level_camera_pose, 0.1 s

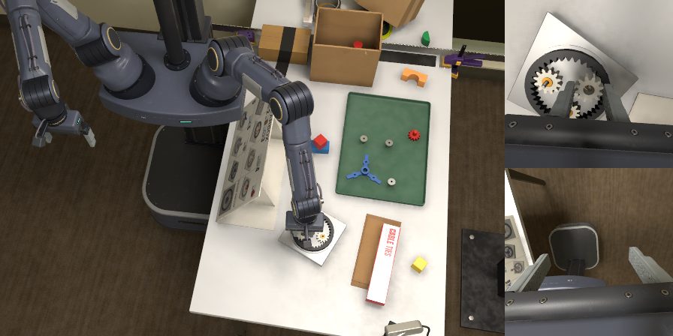R -537 1353 766, 0 100 0, -99 0 13, 110. L 92 1737 635, 0 100 -1, -100 0 7, 39. Base. Camera 1792, -3 90 44, 100 4 0
R366838441500600500401500513110 L523934409500600499400500507039 B500500500

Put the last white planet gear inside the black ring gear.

L523935409500600500400500507000
